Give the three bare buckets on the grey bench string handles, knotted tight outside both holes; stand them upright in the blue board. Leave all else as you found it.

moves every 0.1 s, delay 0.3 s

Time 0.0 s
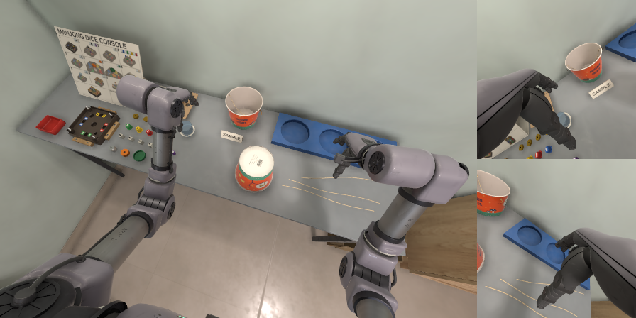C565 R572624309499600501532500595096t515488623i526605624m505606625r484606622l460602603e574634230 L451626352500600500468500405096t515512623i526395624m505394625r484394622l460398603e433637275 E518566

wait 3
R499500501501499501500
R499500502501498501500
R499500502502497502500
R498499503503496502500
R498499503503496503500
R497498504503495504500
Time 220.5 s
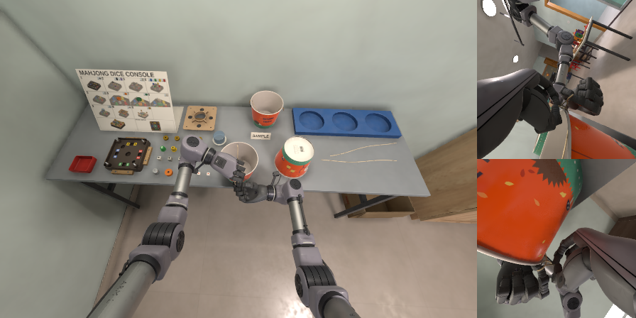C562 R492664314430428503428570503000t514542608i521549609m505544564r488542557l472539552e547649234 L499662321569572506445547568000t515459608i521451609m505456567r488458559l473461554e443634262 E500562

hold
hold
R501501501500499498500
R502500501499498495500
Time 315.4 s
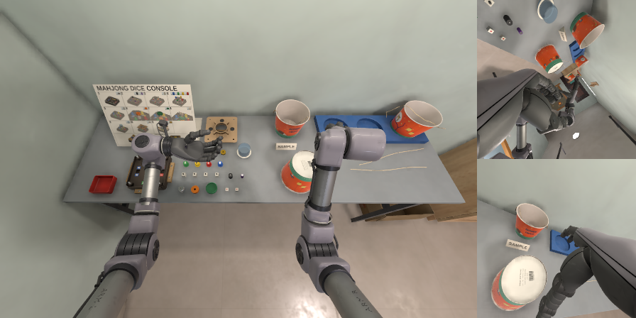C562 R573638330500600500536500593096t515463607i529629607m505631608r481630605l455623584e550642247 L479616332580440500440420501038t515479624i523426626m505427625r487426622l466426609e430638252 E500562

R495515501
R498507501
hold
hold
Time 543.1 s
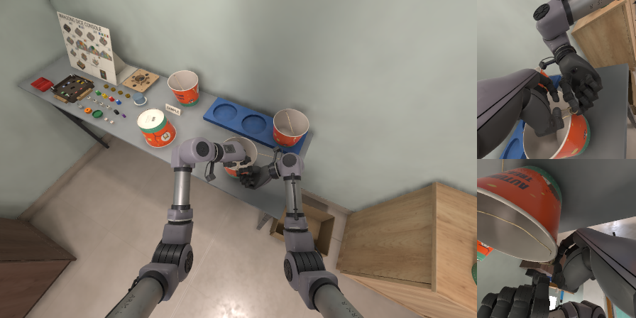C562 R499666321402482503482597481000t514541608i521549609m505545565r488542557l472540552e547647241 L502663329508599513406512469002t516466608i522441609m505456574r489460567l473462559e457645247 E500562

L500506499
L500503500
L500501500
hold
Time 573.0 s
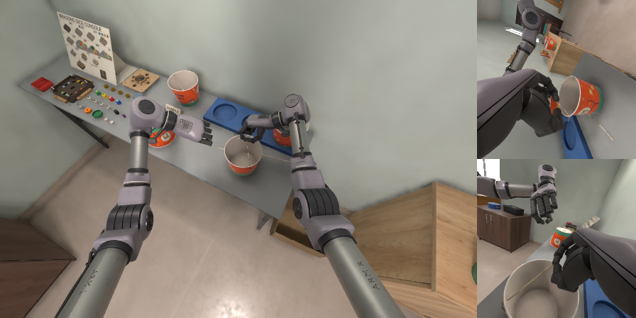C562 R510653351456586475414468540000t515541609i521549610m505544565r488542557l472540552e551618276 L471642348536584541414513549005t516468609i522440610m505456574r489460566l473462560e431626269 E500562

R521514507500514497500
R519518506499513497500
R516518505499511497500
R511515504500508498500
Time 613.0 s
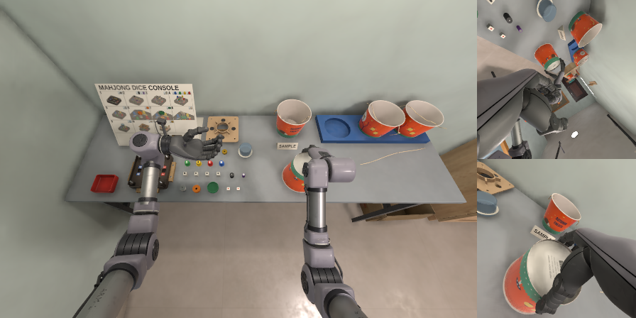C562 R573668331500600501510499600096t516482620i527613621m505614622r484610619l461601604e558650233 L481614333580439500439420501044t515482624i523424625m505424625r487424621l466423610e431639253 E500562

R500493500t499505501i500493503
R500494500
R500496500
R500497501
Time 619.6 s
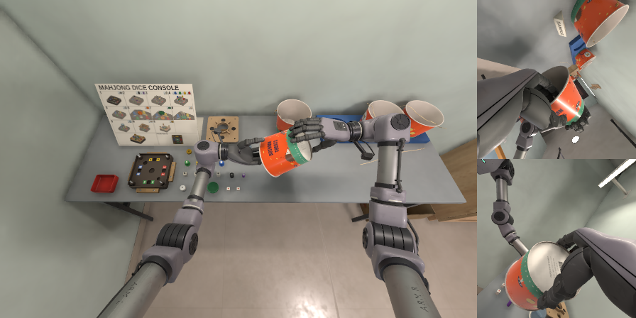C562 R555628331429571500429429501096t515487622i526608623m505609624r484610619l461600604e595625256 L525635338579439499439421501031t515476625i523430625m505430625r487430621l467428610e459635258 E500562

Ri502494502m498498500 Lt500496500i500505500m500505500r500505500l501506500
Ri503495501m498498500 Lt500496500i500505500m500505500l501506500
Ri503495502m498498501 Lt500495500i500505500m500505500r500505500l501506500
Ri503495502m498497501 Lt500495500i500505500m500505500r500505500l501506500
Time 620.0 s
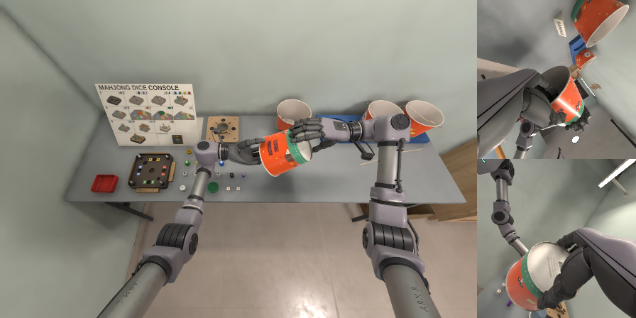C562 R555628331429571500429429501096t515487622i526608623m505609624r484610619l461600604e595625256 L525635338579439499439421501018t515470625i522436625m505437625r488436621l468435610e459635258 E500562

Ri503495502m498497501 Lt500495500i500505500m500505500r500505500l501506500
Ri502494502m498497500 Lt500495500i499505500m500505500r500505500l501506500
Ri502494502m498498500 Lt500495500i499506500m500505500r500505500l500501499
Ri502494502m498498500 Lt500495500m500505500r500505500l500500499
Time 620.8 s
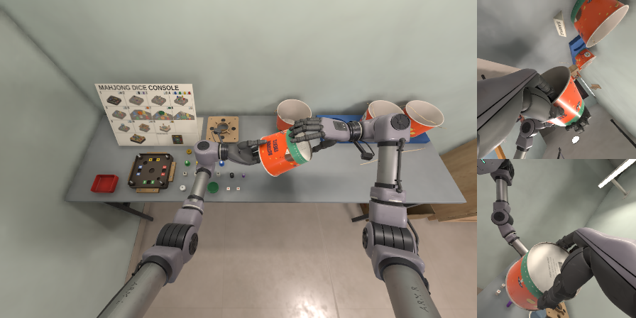C562 R555628331429570500430429501096t514487622i526608623m505609624r484610619l461600604e595625256 L525635338579439500439421501000t515460625i521446626m505448626r489448622l470444609e459635258 E500562

Ri502494502m498497500
Ri502493502m498497500
Ri502493502m498496500
Ri502493502m498496501
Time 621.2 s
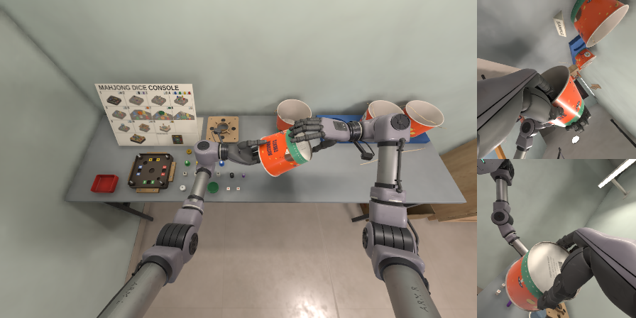C562 R555628331429570500430429501096t514487622i526609623m505610624r484610619l461600604e595625256 L525635338579439499439421501000t515460624i521446625m505448625r489450622l470445609e459635258 E500562

Ri502493502m498496501
Ri502493502m498496501
Rt500502500i501497501m499498500
Rt500501500i500500501m500499500
Rt500499500i500501500m500500499r500501500l500501500
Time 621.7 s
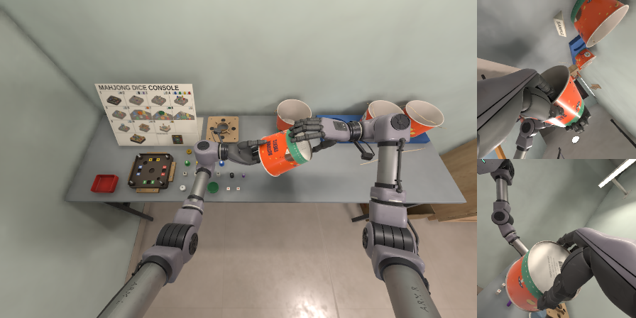C562 R555628331429571500429429501096t515486622i526610622m505611623r484610619l461600604e595625256 L525635338579439499439421501000t515460625i521447626m505449625r489450622l470445609e459635258 E500562

Rm500500499r500501499l500501499
Rt500500499i500500499m500501499r500502499l500502499
Rt500500499r500502498
Rt500496497i501505496m500505497r499505497l499506497
Rt500491496i501508493m500508494r499508495l498508495
Rt500487494i501511492m500511492r499511493l497512491
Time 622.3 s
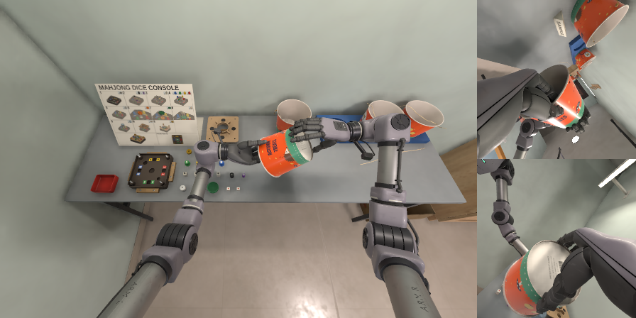C562 R555628331429571500429429501096t514482620i527612621m505613622r483611619l461600604e595625256 L524635338579439500439421501000t515459625i521448626m505449625r489451621l470445609e459635258 E500562

Rt501488491i501510492m500510492r499509493 Lt501496498i500502499
Rt501489491i501510493m500510492r499509492l498511490
Rt501493493i501508493m500508493r499510491l498510489 Li500503499
Ri501505496m500505496r499507494
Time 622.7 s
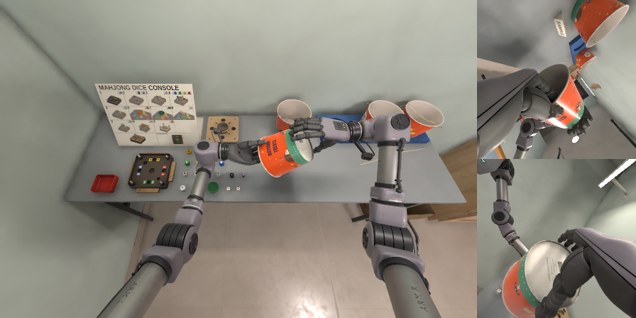C562 R555628331429571500429429501096t514475617i528619615m505621616r483619614l459610598e595625256 L525635338579439499439421501000t515459625i521448626m505449625r489451621l470445609e459635258 E500562

Rt500498498m500502498l499505494
hold
hold
hold
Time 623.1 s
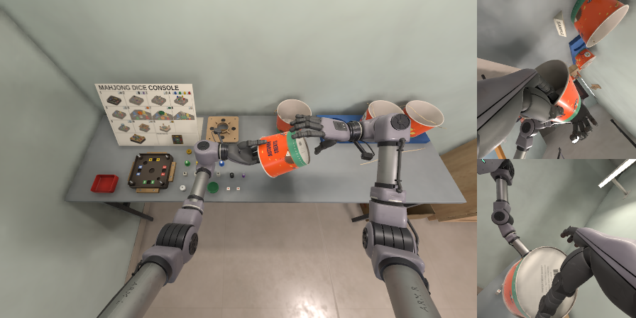C562 R555628331429570500430429501096t515463608i529630607m505631608r481631604l456621587e595625256 L525635338579439499439421501000t515459624i521447626m505450625r489451622l470445609e459635258 E500562

hold
hold
hold
hold
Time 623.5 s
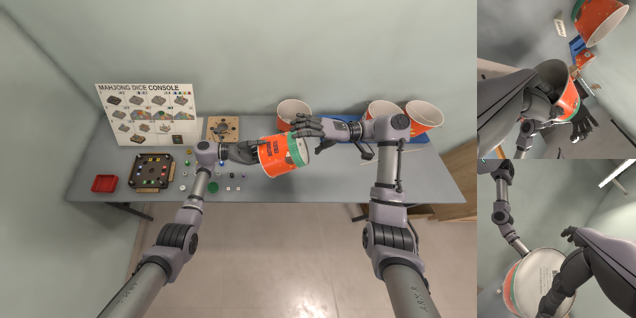C562 R555628331429571500429429501096t515463607i529631606m505632607r481631603l455624584e595625256 L525635338579439499439421501000t516460624i521447626m505450625r489450622l470445609e459635258 E500562

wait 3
R502498500
R505495500
R511489500
R518483500
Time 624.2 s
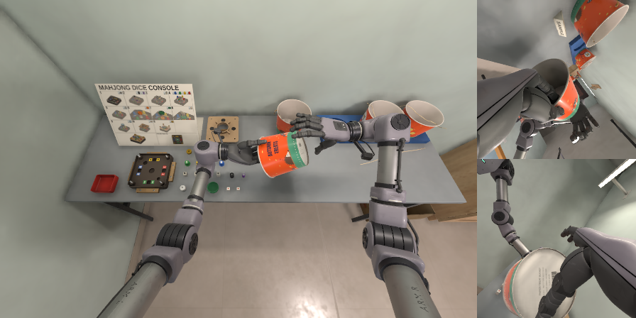C562 R555628331429571500430429501096t515463607i529631606m505632607r481631603l455624584e595625256 L525635338579439499439421501000t516460624i521447626m505449625r489450622l470445609e459635258 E500562

R521480500 L499500500497499501500
R521481499499501499500 L497499499492498502500
R516486498498502497500 L494499497484497503500
R510493497498503496500 L490498495475495505500
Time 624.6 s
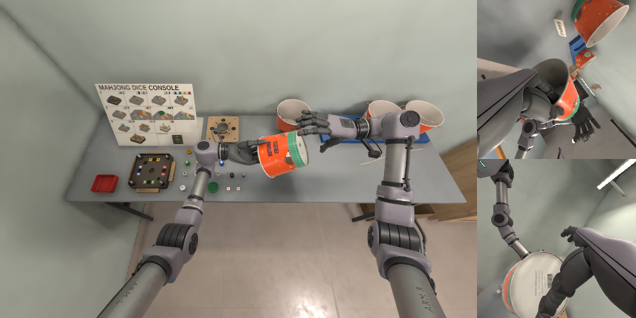C562 R559623331429571501429429501096t515463607i529631606m505632607r481631603l455624584e598622257 L525635338579439499439421501000t516460624i521447626m505449625r489450622l470445609e459635258 E500562

R507497496497504495500 L487497495468492506500
R506500495497504495500 L486496495465491506500
R506500496497504495500 L487496495464491505500
R505499497497504495500 L487497496464490504500
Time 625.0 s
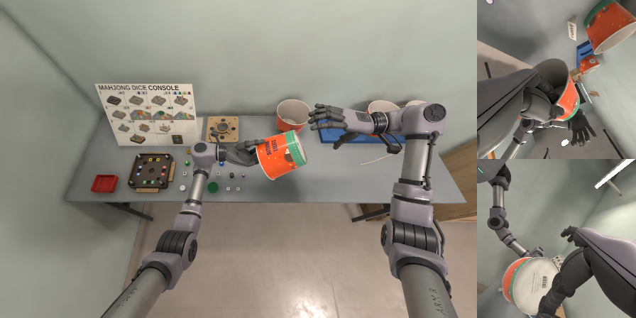C562 R567617330432574501426432505096t515463607i529631606m505632607r481631603l455624584e604619255 L521635338583448521444420520000t516460624i521447626m505449625r489450622l470445609e458641251 E500562

R505499496496504495500 L487497497465488504500
R506500495496504495500 L488498496465487503500
R506500496497504495500 L488498496465486502500
R506500497497504495500 L488498497465485502500
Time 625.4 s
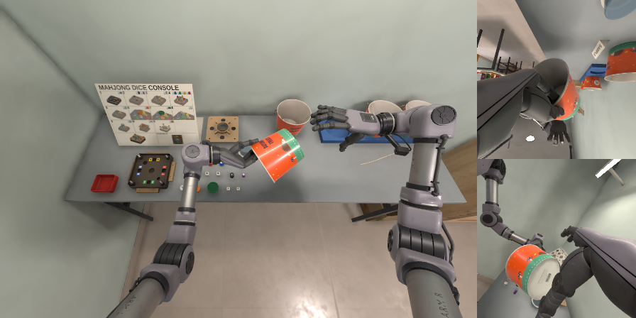C562 R569617329437578501423438512096t515463607i529631606m505632607r481631603l455624584e606619253 L516634337581470551445431547000t516460624i521447626m505449625r489450622l470445609e456643246 E500562

R505500496497504495500 L488498498466484501500
R505500496497504495500 L488499498466483500500
R505500496497504495500 L488501497466482499500
R505500497497503495500 L488500498467481499500
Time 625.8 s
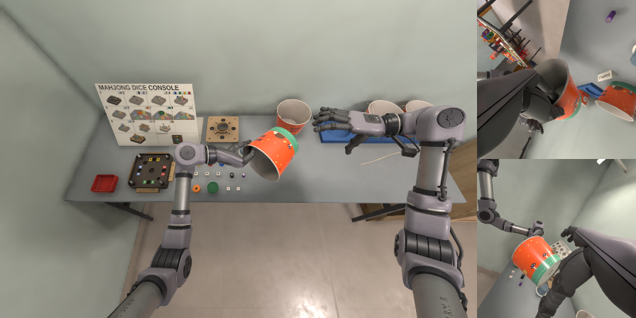C562 R572617327444583501419445519096t515463607i529631606m505632607r481631603l455624584e609619250 L511635337568506573436457564000t516460624i521447626m505449625r489450622l470445609e454645244 E500562

R504500498498502496500 L488500498468480499500
R502500499499502498500 L488500499469480499500t499494499i500502500r500502499
R501500499 L488501499470478498500
L488501499470477497500
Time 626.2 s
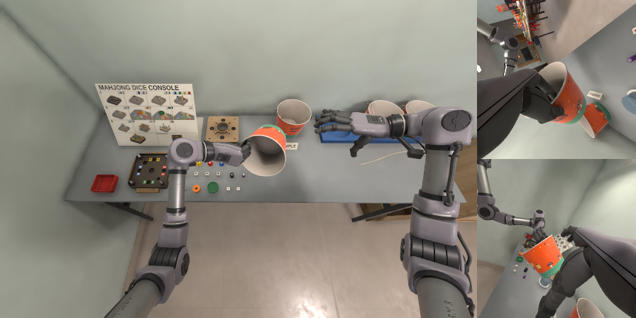C562 R575618325451587500416453527096t515463607i529631606m505632607r481631603l455624584e611618248 L504636336545548575417491555000t516460624i521447626m505449625r489450622l470445609e452644247 E500562

L488501499471477497500t500495498i500504498
L487501499472476497500
L487502499473475497500
L488502498473474496500
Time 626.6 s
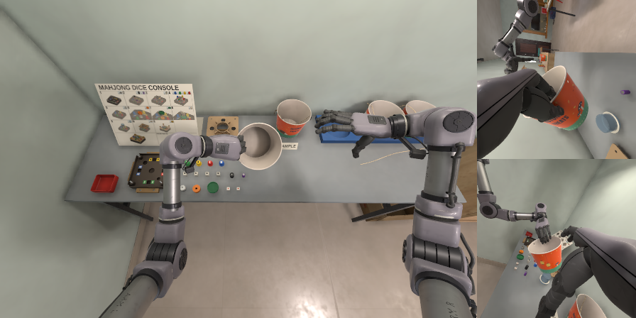C562 R575618325451587500416454528096t515463607i529631606m505632607r481631603l455624584e612618247 L498638335525577558404512525000t515460625i521446627m505449625r489450622l470445609e450642250 E500562

L488502498474474496500
L488502499476475496500
L490502499481479497500
L493501499486485498500
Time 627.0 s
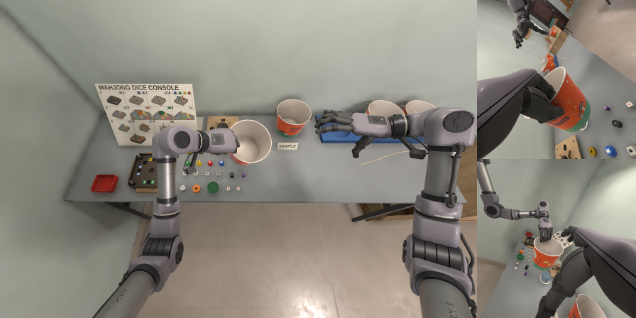C562 R575618325451587500416453528096t515463607i529631606m505632607r481631603l455624584e612618247 L493640333513593534402518488000t515460624i521446626m505449625r489450622l470445609e448640253 E500562

L496500500492492499500
hold
hold
hold
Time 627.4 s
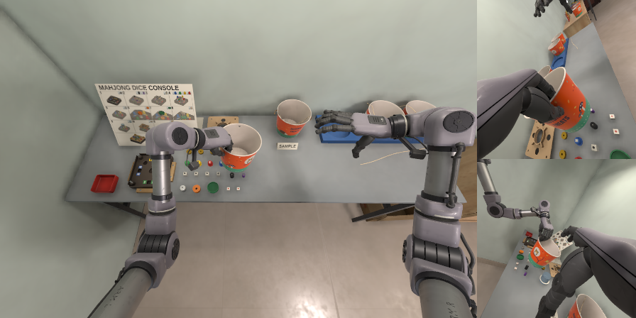C562 R575618325451587500416453528096t515463607i529631606m505632607r481631603l455624584e612618247 L488640332511599509412514454000t515460624i521446626m505449625r489450622l470445609e446639255 E500562

Rt500500501i500499501m500499501
Rt500505505i499493507m500484506r501491505l500499502
Rt499512510i498484514m500441502r504459511l505479517
Rt500520513i498478516m500420479r507420491l512442519
Rt500519510i498484510m500434463r506422462l517420490
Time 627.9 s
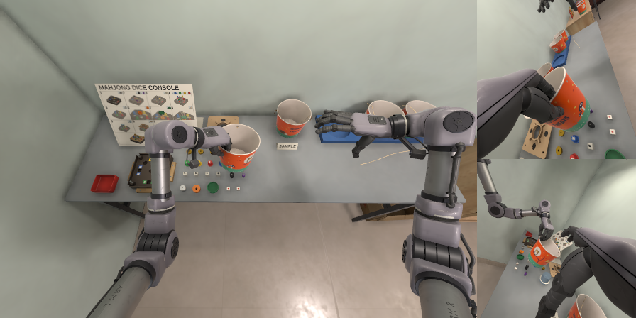C562 R575618325451587500416453528096t515463607i529630607m505631607r481631603l455624584e612618247 L488640332510599507413512452000t515460624i521446626m505449625r489450622l470445609e445639255 E500562

Rt500514507i498487506r503452457l513436460
Rr501485470l505470458
Rm500498494r500498489
Rm500499497r500499495l500500493
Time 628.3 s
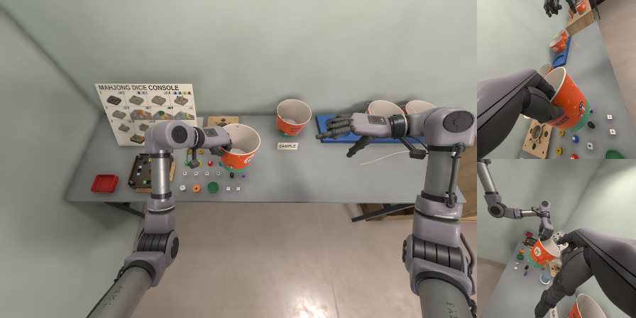C562 R575618325451587500416453528081t515483621i526609623m505548586r489546586l471552594e612618247 L488641332510599507413512452000t515460624i521446626m505449625r489450622l470445609e445639255 E500562

B500498500
Rm500499499 B499491500
Rr500500499 B498482500
B497472500
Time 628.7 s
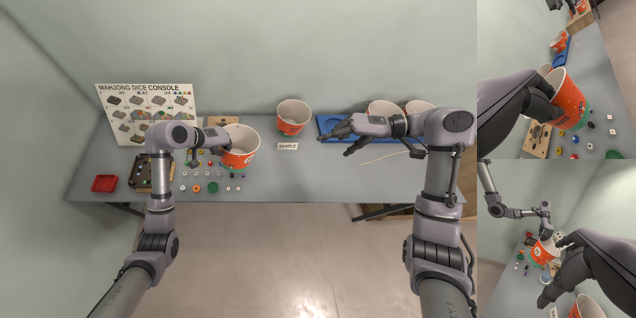C562 R575618325451587500416453528072t515488623i526605625m505544575r489540567l473537560e612618247 L488641332510599507413512452000t515460624i521446626m505449625r489450622l470445609e445639255 E500562

B496463500
B495455500
B494448500
B493442500
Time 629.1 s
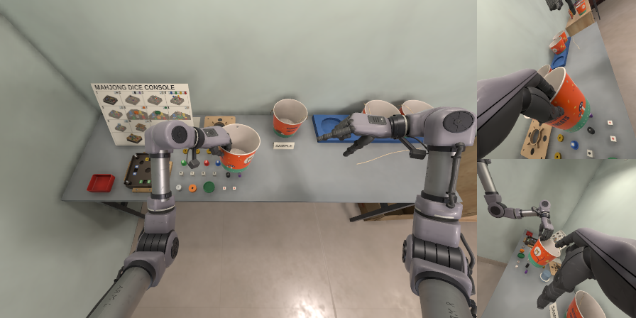C562 R577617325451587499416453527071t515488623i526605625m505543575r489540566l473537559e615618248 L490640331510599507414512451000t515460624i521446626m505449625r489450622l470445609e448638254 E500562

B492437500
B492433500
B492431500
B492430500
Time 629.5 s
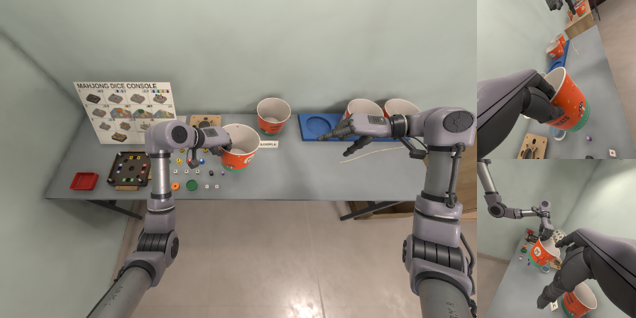C561 R580617325451587499416453528071t515488623i526605625m505543575r489540566l473537559e620618247 L492640331510599507414512451000t515460624i521446626m505449625r489450622l470445609e454638254 E500562

L499500500 B492430500
B492431500
B493435500
B493439500
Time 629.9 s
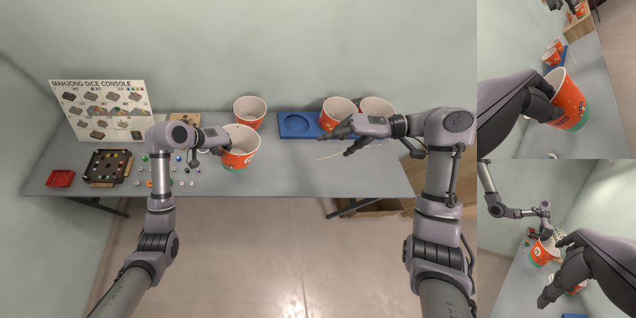C561 R583620323451587499416453528071t515488623i526605625m505543575r489540566l473537559e625621245 L496643329510599507414512451000t515460624i521446626m505449625r489450622l470445609e458641252 E500562

B494445500
B494452500
B495457500
B496466500
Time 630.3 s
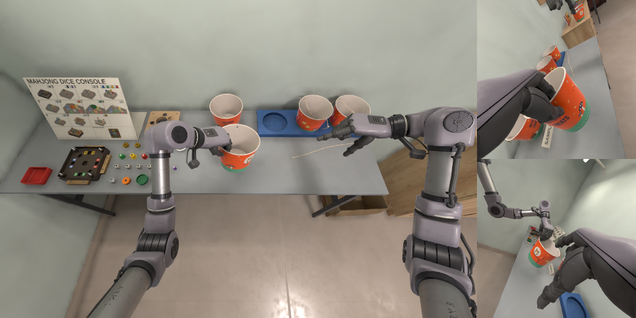C562 R581620323452587499416454527071t515488623i526605625m505543574r489540566l473537559e621620245 L494643328511599507414513451000t515460624i521446626m505449625r489450622l470445609e455641251 E500562

B497474500
R498500500 B498484500
hold
hold
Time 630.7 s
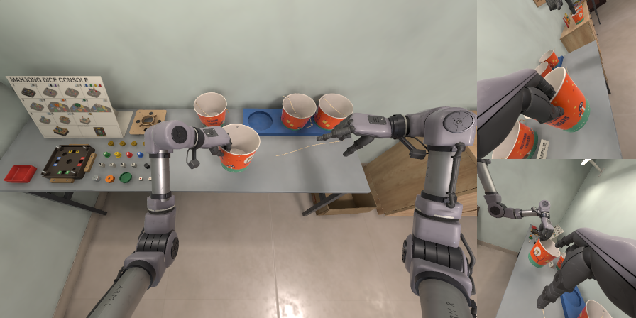C562 R574616323451587500416454529071t515488623i526604625m505543574r489540566l473537559e611617245 L487640330511599507413512452000t515460624i521446626m505449625r489450622l470445609e445638254 E500562

hold
L499507500503501499500 B500499500
L500515501506502497500
L499528501510503495500
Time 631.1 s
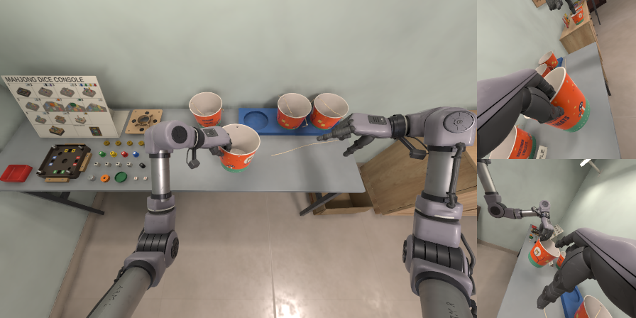C563 R575616325451587499416453527071t515488623i526604625m505543574r489540566l473537559e613617247 L488640330510599507414512451000t515460624i521446626m505449625r489450622l470445609e446638253 E500562

L496539501513503493500
L496545501511503494500
L498543500508502496500t501494498i500505498
L500538501t501495499
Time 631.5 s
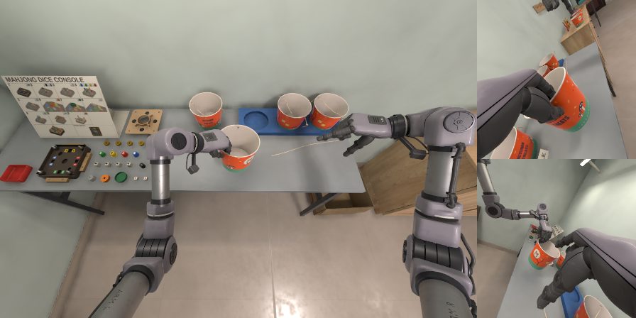C563 R575616325451587499416453527071t515488623i526604625m505543574r489540566l473537559e613617247 L488648331516597517413522456000t515460624i521446626m505449625r489450622l470445609e443643244 E500562

L500531500502500499500i500504499
L500521500t500495499
L500513500
L500506500
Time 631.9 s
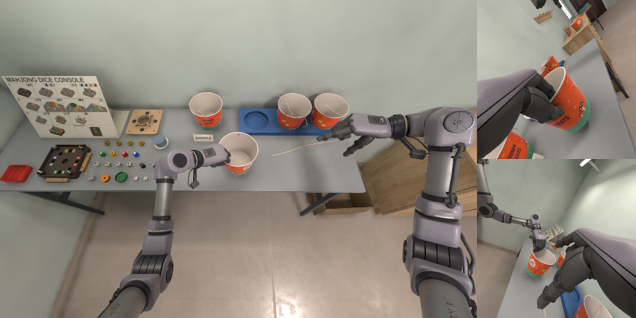C563 R575617324451587499416453527071t515488623i526604625m505543574r489540566l473537559e613617247 L487665332521594526413530460000t516460625i521446626m505449625r489450622l470445609e443647237 E500562

L500503500
hold
hold
hold
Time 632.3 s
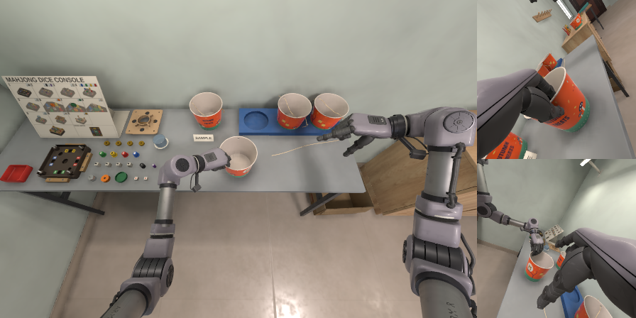C563 R575617325451587499416453527071t515488623i526604625m505543574r489540566l473537559e613617247 L487670332522594526414531460000t516460625i521446626m505449625r489450622l470445609e443647236 E500562

Lt500497499i500502499r500501500
Lt499500500i500501500r500501500
Lt500501500i500499500m500499500r500499500l500499500
Lt500501500
Lt500501500i500499500m500498500r500498500l500498500
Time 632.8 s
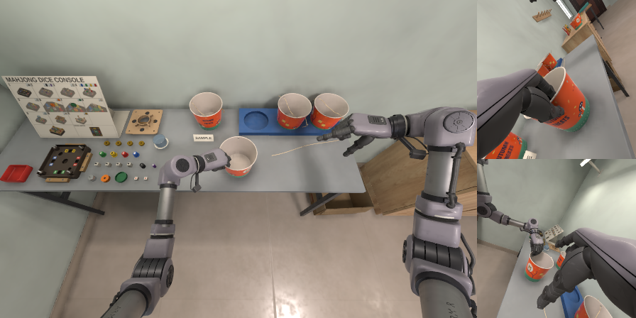C563 R575617325451587499416453527071t515488623i526604625m505543574r489540566l473537559e613617247 L487670332521594526414531460000t516460625i521445626m505449625r489450622l470445609e443647236 E500562

Lt500501500i500498500m500498500r500498500l500498500
Lt500505500i501495500m500494500r499494500l499495500
Lt500507499i501493499m500491500r499493499l499494500
Lt500509499i501491499m500489500r499488500l498491500
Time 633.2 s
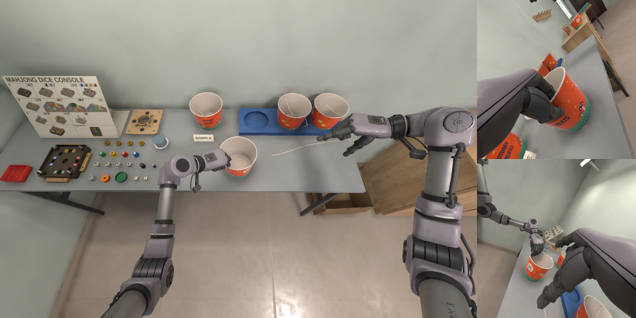C563 R575617325451587499416453527071t515488623i526604625m505543574r489540566l473537559e613617247 L487670332522594526414531460001t515462625i521444626m505448625r489449622l470443609e443647236 E500562

Lt500510499i501491499m500488500r499492500l498490500
Li501493500m500491500r499490500l498492500
Lr499493500
Ll500499500
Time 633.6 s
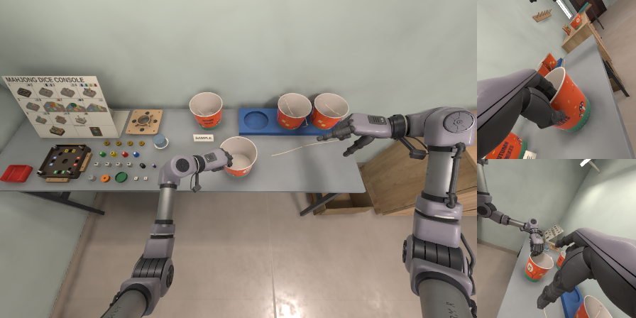C563 R575617325451587499416453527071t515488623i526604625m505543574r489540566l473537559e613617247 L487670332522594526414531460020t515471624i522435625m505436625r488438621l468434609e443647236 E500562

hold
hold
hold
hold
hold
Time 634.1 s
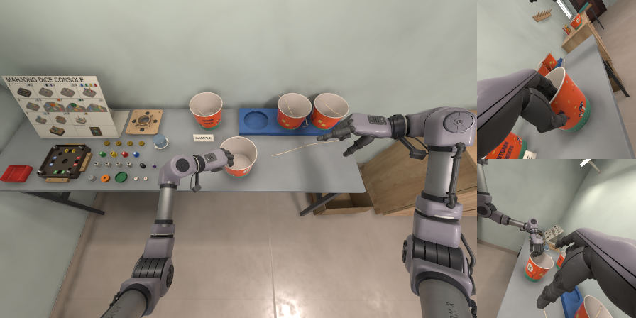C563 R575617325451587499416453527071t515488623i526604625m505543574r489540566l473537559e613617247 L487670332521594526414531460029t515475624i522431625m505431625r487431621l467430609e443647236 E500562

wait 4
L500497500
L500491500
L500482501
L501473501
L501472500
L501477500
L500487500
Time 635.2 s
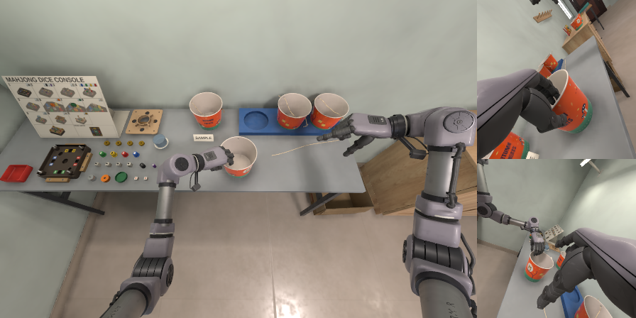C563 R575617325451587499416453527071t515488623i526604625m505543574r489540566l473537559e613617247 L487665332521594526414531460029t515475624i522431625m505431625r487431621l467430609e443646238 E500562

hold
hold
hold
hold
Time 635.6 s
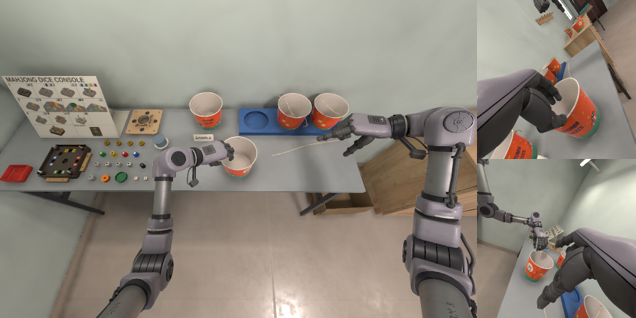C563 R575617325451587499416453527071t515488623i526604625m505543574r489540566l473537559e613617247 L487657332521594526414531460029t515475624i522431625m505431625r487431621l467430609e442646240 E500562

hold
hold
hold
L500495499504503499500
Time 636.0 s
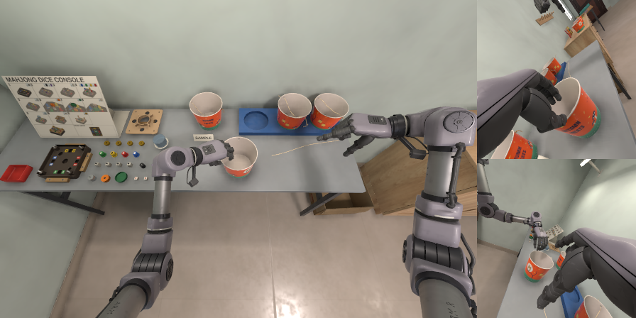C563 R575617325451587499416453527071t515488623i526604625m505543574r489540566l473537559e613617247 L487657332522594526414531460029t515475624i522431625m505431625r487431621l467430609e442645240 E500562

L500487499509506498500
L498478499516511499500
L496471498523516500500
L494472497528520504500
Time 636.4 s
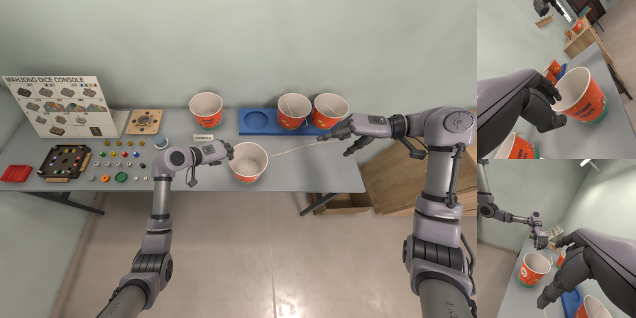C563 R575617325451587499416453527071t515488623i526604625m505543574r489540566l473537559e613617247 L488654332524592531412534466029t515475624i522431625m505431625r487431621l467430609e442646239 E500562

L492477496530522508500
L491481495531522511500
L490482496531522512500
L489484495531522513500
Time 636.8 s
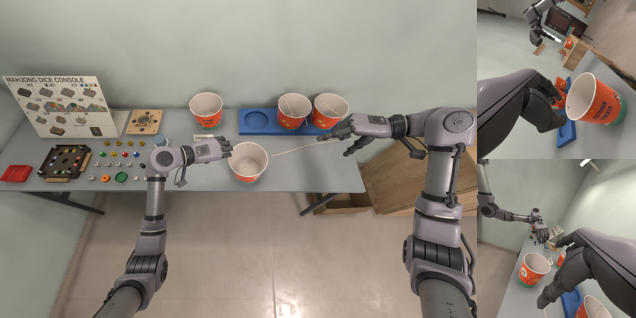C562 R576616326451587499416453527071t515488623i526604625m505543574r489540566l473537559e614617249 L487643332530579553407536499029t515475624i522431625m505431625r487431621l467430609e440645239 E500562

L490485495531522512500
L492490494532521511500
L493494493533521510500
L494497492532521510500
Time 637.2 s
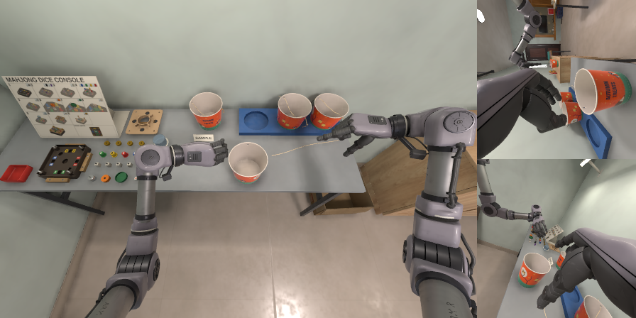C563 R575617325451587499416453527071t515488623i526604625m505543574r489540566l473537559e613617247 L481634330541553575411506545029t515475624i522431625m505431625r487431621l467430609e432644239 E500562

L495497492532521509500
L496498493532520509500
L497499494530518508500
L497499496522514506500
